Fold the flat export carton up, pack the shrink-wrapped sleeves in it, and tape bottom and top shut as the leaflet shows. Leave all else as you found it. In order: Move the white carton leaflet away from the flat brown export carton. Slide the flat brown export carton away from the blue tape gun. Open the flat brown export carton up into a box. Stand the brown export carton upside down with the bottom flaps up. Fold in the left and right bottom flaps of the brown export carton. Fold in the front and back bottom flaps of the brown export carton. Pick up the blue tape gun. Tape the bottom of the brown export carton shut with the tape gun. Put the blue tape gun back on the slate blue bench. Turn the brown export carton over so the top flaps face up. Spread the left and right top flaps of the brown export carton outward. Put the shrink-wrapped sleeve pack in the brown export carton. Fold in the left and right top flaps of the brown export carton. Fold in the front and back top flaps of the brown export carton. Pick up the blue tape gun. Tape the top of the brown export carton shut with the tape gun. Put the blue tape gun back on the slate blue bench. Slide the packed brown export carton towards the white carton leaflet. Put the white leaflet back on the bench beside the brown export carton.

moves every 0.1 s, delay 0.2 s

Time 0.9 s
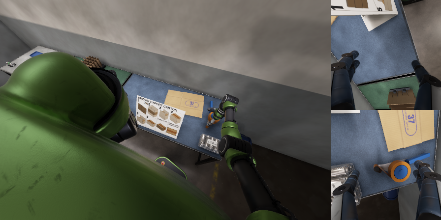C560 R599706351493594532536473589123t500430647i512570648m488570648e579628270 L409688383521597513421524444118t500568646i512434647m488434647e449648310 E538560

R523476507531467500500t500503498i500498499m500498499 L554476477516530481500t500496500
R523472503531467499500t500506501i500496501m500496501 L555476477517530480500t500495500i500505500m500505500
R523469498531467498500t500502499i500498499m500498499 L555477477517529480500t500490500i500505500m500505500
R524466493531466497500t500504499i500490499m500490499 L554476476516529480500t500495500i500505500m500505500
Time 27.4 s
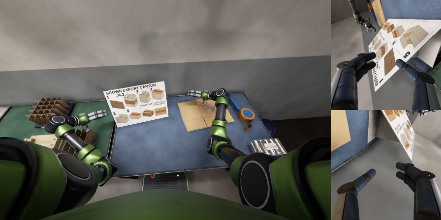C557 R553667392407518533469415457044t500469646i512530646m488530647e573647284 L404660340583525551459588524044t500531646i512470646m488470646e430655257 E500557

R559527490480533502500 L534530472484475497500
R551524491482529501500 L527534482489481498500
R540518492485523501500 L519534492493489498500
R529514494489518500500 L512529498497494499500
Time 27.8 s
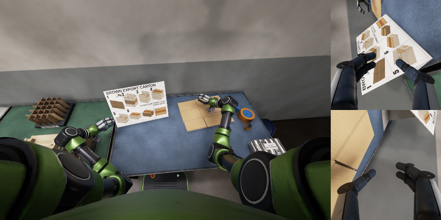C557 R576678389428529563461408498044t500469646i512530646m488530647e573651275 L416669329563535570461592489044t500531646i512470646m488470646e454657238 E500557

R517508496493511500500 L506519501
hold
hold
R501499499
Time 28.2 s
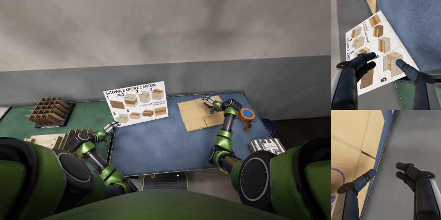C557 R585683388440536572463408516044t500469646i512530646m488530647e574651273 L420678328558537573464591482044t500531646i512470646m488470646e458657234 E500557

hold
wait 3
R498499499 L498500499
hold
hold
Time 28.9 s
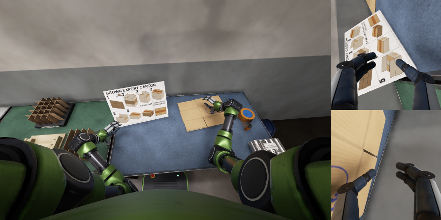C557 R586683388442537572463409517044t500469646i512530646m488530647e574651273 L420678328557537573463591482044t500531646i512470646m488470646e458657234 E500557

hold
hold
R500498500 L500498499
R500493500e500493501 L500493499e499494501
R500485500e500486501 L500486499e499486501
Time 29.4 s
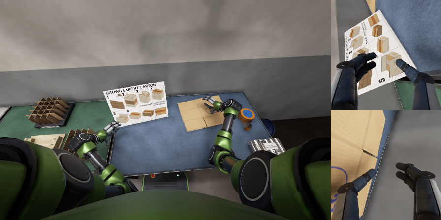C557 R586683388442537572463409517044t500469646i512530646m488530647e574652273 L420678328557537573464591482044t500531646i512470646m488470646e458657234 E500557

R499477499e500478500 L499477499e499478501
R499470499e500474500 L499470499e498474501
R499466498e500472501 L499467499e498473502
R500467499e500472501 L500468499e498473501
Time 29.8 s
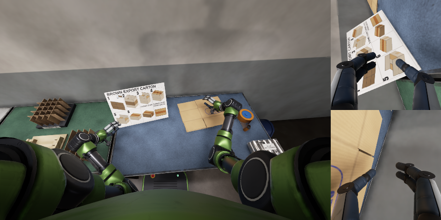C557 R586683388442537572463409517044t500469646i512530646m488530647e574653273 L420678328558537573464591482044t500531646i512470646m488470646e458658234 E500557

R500470499e500472501 L500470499e499473501
R500472499e500472501 L500471499e499473501
R500472499e500472501 L500472499e499473501
R500472499e500472501 L500472499e499473501
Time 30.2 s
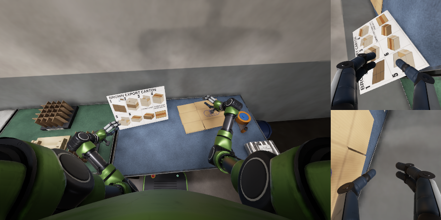C557 R586682388442537572463409517044t500469646i512530646m488530647e574653273 L420677328558537573463591482044t500531646i512470646m488470646e457658235 E500557

R500472499e500472501 L500473499e499473500
R500472499e500472501 L500473499e499473501
R500473499e500472500 L500473499e499473500
R500472499e500472500 L500473499e499473501
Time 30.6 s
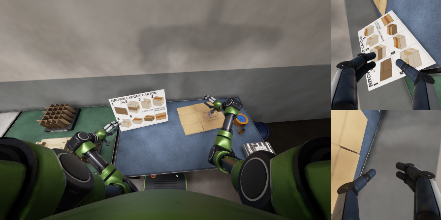C557 R586681388442537572463409517044t500469646i512530646m488530647e574653273 L420676328558537573463591482044t500531646i512470646m488470646e457658235 E500557

R500473499e500472500 L500474499e499473500
R500477499e500473500 L500478499e500472500
R499484499e500478500 L500484499e500478500
hold
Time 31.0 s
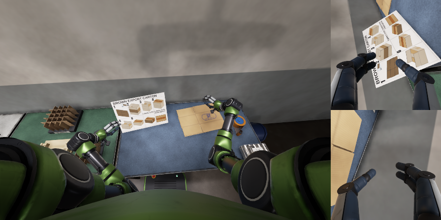C557 R586682388442537572463409517044t500469646i512530646m488530647e574653273 L420677328558537573463591482044t500531646i512470646m488470646e457658235 E500557

hold
R500498499
hold
hold
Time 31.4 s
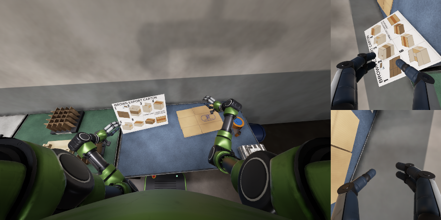C557 R586683388441537572463409517044t500469646i512530646m488530647e574652273 L420678328558537573463591482044t500531646i512470646m488470646e458657234 E500557

B500497500
B501488499
B502475497
B504461495
B505451494
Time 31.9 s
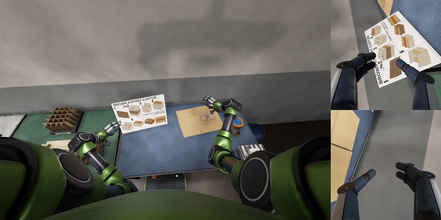C557 R587683388442538572463409517044t500469646i512530646m488530647e575652273 L421679328558537573464592482044t500531646i512470646m488470646e459657234 E500557

B505444493
B505441493
R498499498500500500500 L498500498 B505441493
B505445494
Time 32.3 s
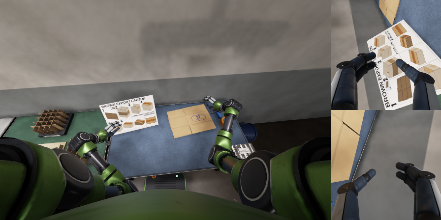C557 R586684388442537572463409517044t500469646i512530646m488530647e570651273 L420678328558537573463591482044t500531646i512470646m488470646e455657233 E500557

B504452494
B504461495
B503473496
L497500499 B501486498
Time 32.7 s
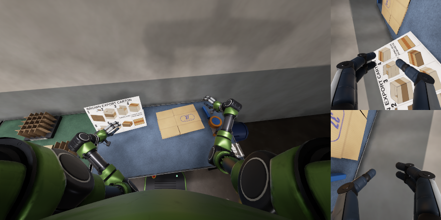C557 R585684388441537572463409517044t500469646i512530646m488530647e570652273 L419678328557537573463591482044t500531646i512470646m488470646e454657234 E500557

hold
hold
hold
hold
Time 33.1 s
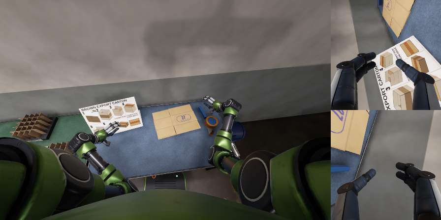C557 R585684388441537572463409517044t500469646i512530646m488530647e572652273 L419678328557537573463591482044t500531646i512470646m488470646e456657234 E500557

R504500500
hold
hold
hold
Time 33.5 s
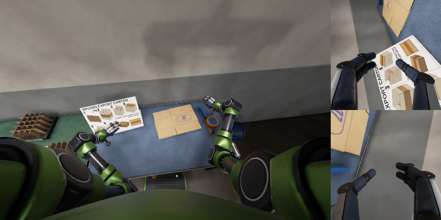C557 R586683388442537572463409517044t500469646i512530646m488530647e573652273 L420678328558537573463591482044t500531646i512470646m488470646e458657234 E500557

hold
hold
hold
hold
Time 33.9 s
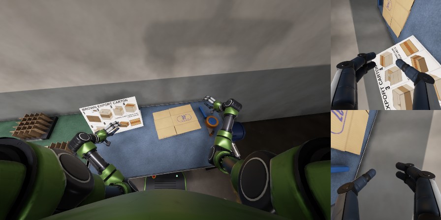C557 R586683388442537572463409517044t500469646i512530646m488530647e574652273 L420678328558537573463591482044t500531646i512470646m488470646e458657234 E500557

R500504499499502499500t500501500i500499500m500499500 L507504502497497498500t500499500i500501500m500501500
R499510499497504498500t500503500i500497500m500497500 L513510506493494495500t500497500i500503500m500503500
R497517499494507497500t500505499m500496499 L523518512487490492500t500495499
R497523499492509496500t500503500m500497500 L531525517482486491500t500497500i500503500m500503500
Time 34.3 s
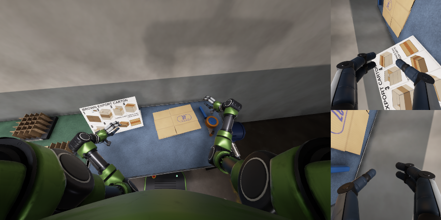C557 R586684388442538572463409518043t500469646i512530646m488529647e573652273 L421679328557538573465591480043t500530646i512470646m488471646e458657234 E500557

R495530499489512494500t500504499i500498499m500497499 L541534523477481491500t500496499i500503499m500503499
R495535499487514493500t500510497i500493498m500493498 L548541528473476493500t500491497i500508498m500507498
R494539500486516492500t500504500i500496500m500496500 L554544530471473496500t500496500i500504500m500504500
R494540500486516492500t500502501m500497501 L556545531471471501500t500498501i500503501m500503501
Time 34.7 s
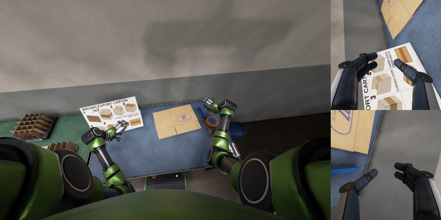C557 R585694388454549574461414533031t500476644i512525645m488524646e571652273 L433690336547550573481586453031t500524644i512476646m488476645e456657231 E500557

R494541501486517492500t500501501i500498501m500498501 L557546532474471506500t500499502i500502501m500502501
R495541501486517492500t500503501i500497501m500496501 L557547533476471511500t500497501i500504501m500504501
R495541501486517492500t500504500i500496500m500496500 L558547532481471515500t500496500i500504500m500504500
R495540501486516493500t500504500i500496500m500495500 L558545531485472518500t500495500i500505500m500505500
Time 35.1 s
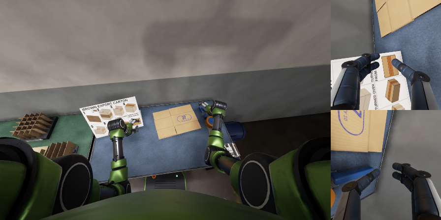C557 R584706388470562572462423551025t500479645i512522646m488521646e569652274 L448703345526570567497570428025t500521645i512479646m488479646e450657234 E500557

R495536501487515493500t500504500i500495500m500495500 L553541528490475519500i500505500m500505500
R495532500488513494500t500504500m500495500 L546535525494478518500t500496499i500504499m500503499
R496524500491510495500i500495500 L536528519498483515500t500498500i500503500m500503500
R497518500493508496500t500503499i500498499m500497499 L527521515500487512500t500495498i500504499m500504499
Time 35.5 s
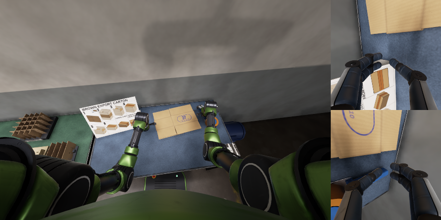C557 R583719389488574566466435568015t500484645i512517646m488515647e567650279 L465719355491582556508557418015t500516645i512484647m488484647e450657251 E500557

R498510499t500507497i500495498m500494498 L516512508501492507500t500489496i500508497m500508497
Rt500500501i500499500m500500501 L508505504t500499500i500501500m500501500
Rt500498501m500502501 Lt500497499i500503499m500503499
L500500499500500500500t500506503i500497502m500497502
